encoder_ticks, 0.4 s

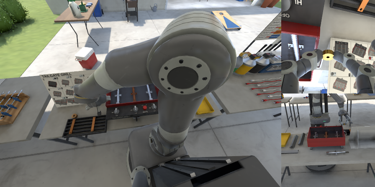R joints -7 5 47 129 -49 40 -19, 408 322 198, 42 8 -91, -5 100 6, 17, tips 0 -22 175, 30 95 176, 0 19 177, -30 95 177. Torso joints 656. Base. Head -15 55. Camera 9 138 774, 55 -15 -82, -26 -97 0
1970,2106,2582,3516,1496,2501,1827,17,0,-22,175,30,95,176,0,19,177,-30,95,177,656,0,0,2048,1877,2674

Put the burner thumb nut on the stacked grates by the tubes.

1789,2234,2570,3468,1294,2617,2115,3,0,-3,168,30,94,176,0,-11,163,-30,96,176,656,0,0,2048,1875,2673
